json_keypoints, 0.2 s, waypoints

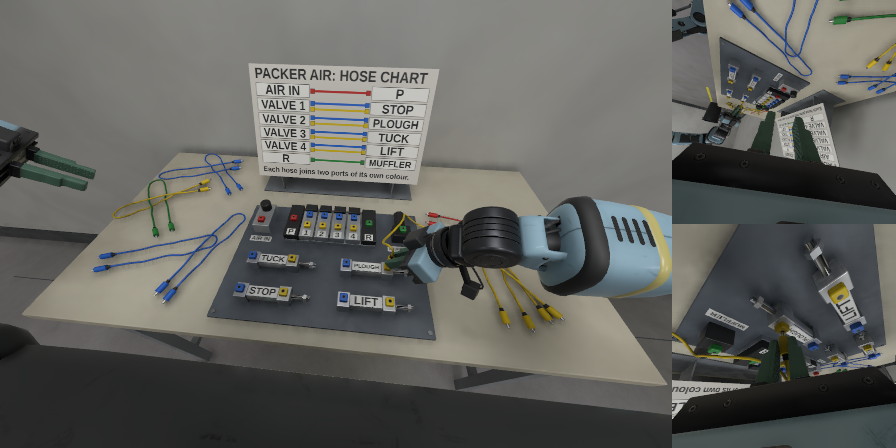R 448 -97 86, 28 47 -83, -86 50 -1, 12. L 469 516 253, 25 -70 -67, 94 34 0, 25. Base. Head 5 50. Camera 175 7 521, 64 6 -76, 9 -100 0
{"right": {"points": [413.6, -153.7, 186.5, 461.7, -105.1, 86.5, 433.6, -88.8, 86.2]}, "left": {"points": [438.9, 599.9, 332.9, 490.2, 523.5, 252.6, 447.6, 508.3, 252.6]}, "base": [0.0, 0.0, 0.000], "head": [0.094, 0.870]}

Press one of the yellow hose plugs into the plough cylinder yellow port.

{"right": {"points": [414.2, -154.3, 169.6, 456.4, -102.5, 69.4, 439.2, -92.4, 69.4]}, "left": {"points": [439.0, 599.4, 333.2, 490.3, 523.1, 252.9, 447.7, 507.9, 252.9]}, "base": [0.2, 0.1, 0.000]}
